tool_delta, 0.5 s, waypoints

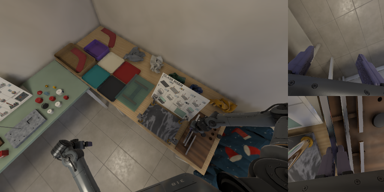R 396 926 96, 0 100 0, 80 0 -60, 11. L -420 823 -37, 0 100 0, -96 0 -30, 94. Base. Head -17 68. Camera 1028, 0 92 38, 100 0 0

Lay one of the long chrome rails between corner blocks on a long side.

R500486377500500487489 B500500500
